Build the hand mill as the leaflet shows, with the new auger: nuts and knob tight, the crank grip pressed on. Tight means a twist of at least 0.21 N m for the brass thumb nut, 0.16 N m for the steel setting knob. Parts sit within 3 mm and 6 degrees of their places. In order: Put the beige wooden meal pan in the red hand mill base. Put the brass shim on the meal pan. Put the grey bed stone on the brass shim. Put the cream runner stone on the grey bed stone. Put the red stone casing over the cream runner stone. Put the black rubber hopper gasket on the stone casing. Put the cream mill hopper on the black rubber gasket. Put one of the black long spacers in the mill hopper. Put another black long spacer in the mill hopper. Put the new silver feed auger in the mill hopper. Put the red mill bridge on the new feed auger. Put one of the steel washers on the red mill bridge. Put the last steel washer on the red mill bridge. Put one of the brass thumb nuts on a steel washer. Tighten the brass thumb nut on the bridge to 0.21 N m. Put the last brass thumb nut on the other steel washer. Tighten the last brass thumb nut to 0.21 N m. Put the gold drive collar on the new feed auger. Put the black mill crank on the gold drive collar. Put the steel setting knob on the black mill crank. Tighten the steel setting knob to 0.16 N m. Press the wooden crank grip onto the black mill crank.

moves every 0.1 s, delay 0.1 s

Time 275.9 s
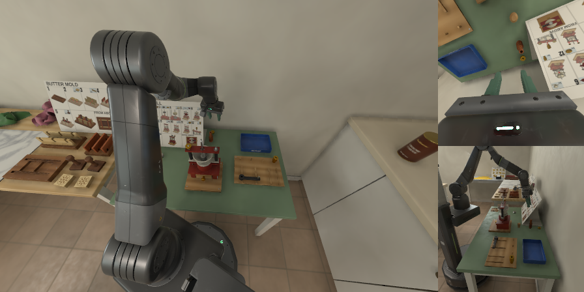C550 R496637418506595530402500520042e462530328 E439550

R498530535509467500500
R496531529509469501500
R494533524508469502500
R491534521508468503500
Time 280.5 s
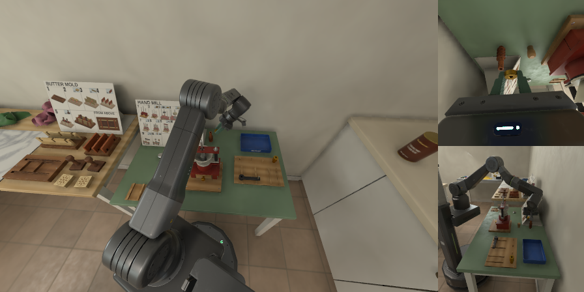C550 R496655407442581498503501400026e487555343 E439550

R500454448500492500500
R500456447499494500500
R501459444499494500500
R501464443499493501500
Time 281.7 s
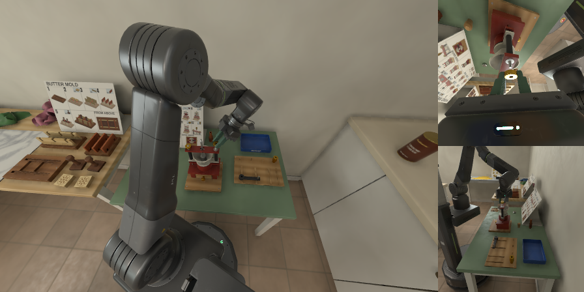C550 R496627359443581484528500404026e480523312 E439550

hold
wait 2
R498500499
R497501500
R496502500
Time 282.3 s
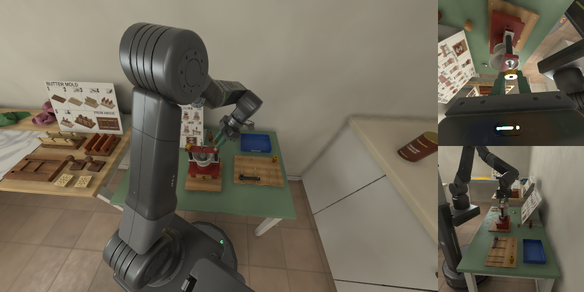C550 R496627358444581484528500404026e480523312 E439550

R497503500
R498504499
R499505499
R499505499
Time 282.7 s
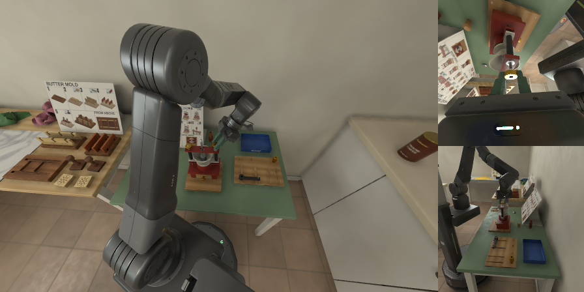C550 R495629359443581484528500404026e480524312 E439550

R499499499
hold
hold
hold
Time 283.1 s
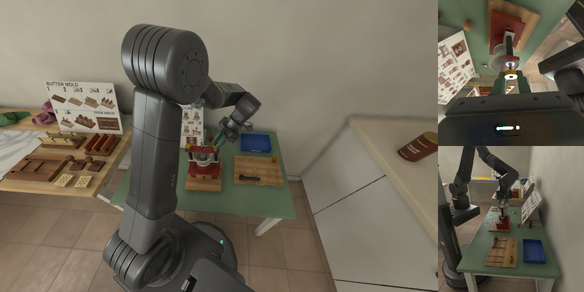C550 R495629358444581484528500404026e480524312 E439550

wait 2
R497500499
R496500499
R498501498
R500501498
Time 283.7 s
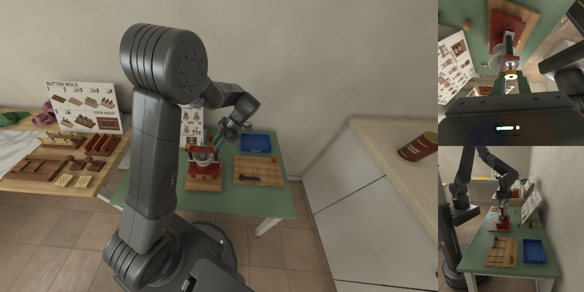C550 R495629358444581484528500404026e480523312 E439550

R502501498
R503501499
R503500501
R502500502
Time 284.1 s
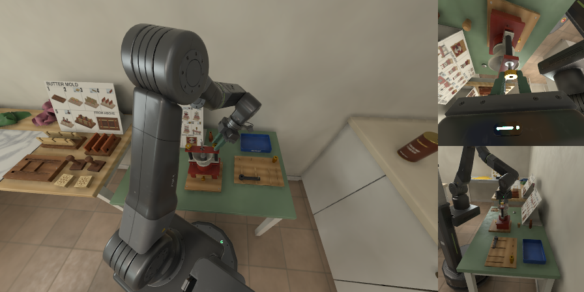C550 R496629358443581484528500404026e481524313 E439550

R499500502
R497499502
R496499501
R495500500
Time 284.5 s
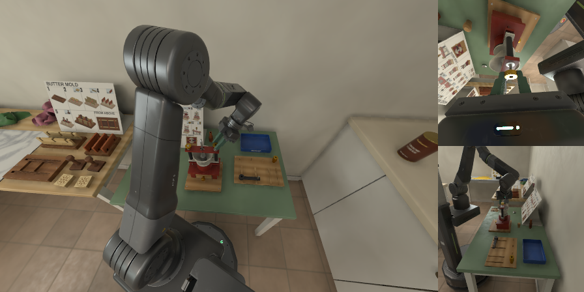C550 R496629359444581483528500404026e480524313 E439550

R496500498
R497500497
R499500497
R501500499
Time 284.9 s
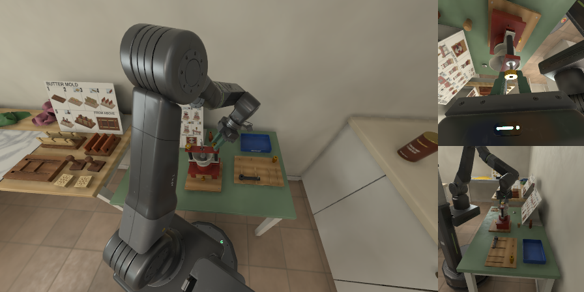C550 R495629359444581484528500404026e480523312 E439550

hold
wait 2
R500501499
R500503499
R500505499
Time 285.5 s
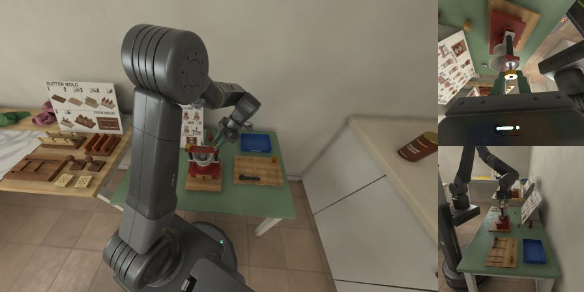C550 R495629359443581484528500404026e480524313 E439550

R499499499
hold
R499500499
hold
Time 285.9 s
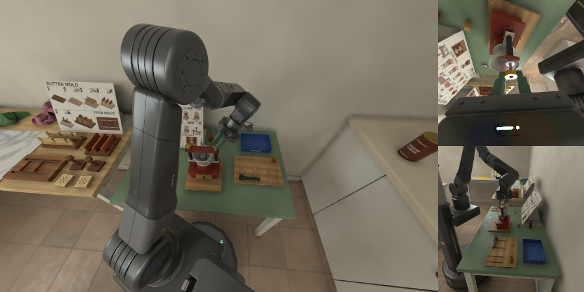C550 R495629359443581484528500404026e480524312 E439550

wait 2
R497500499
R496501498
R497501498
R500501498
R502502499
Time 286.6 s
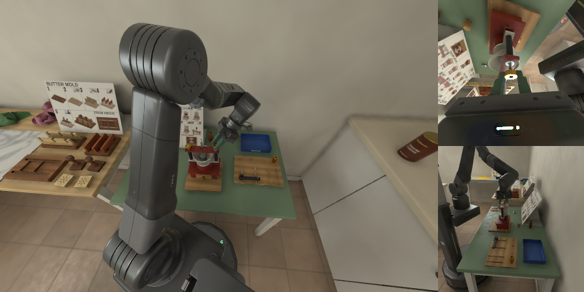C550 R495629358444581484528500404026e480523312 E439550

R503502500
R502502501
R501502502
R500502502
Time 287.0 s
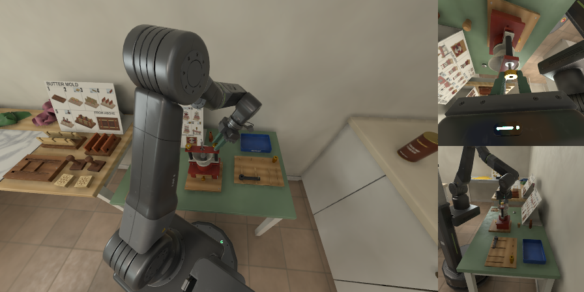C550 R496629359443581484528500404026e481524313 E439550

R498500501
R496499501
R495499500
R495499499
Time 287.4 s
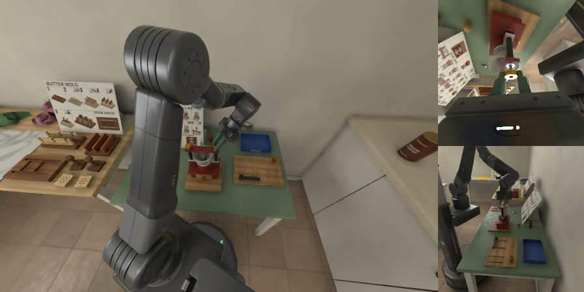C550 R496630359444581483528500404026e480524313 E439550

R495499498
R496499499
R498499500
hold
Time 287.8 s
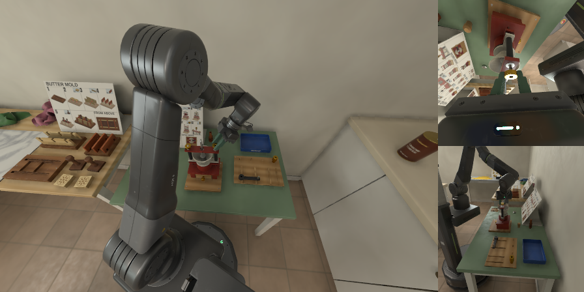C550 R495630359444581484528500404026e480524313 E439550

hold
R498499499
hold
R499500498
R499502499
R499504499
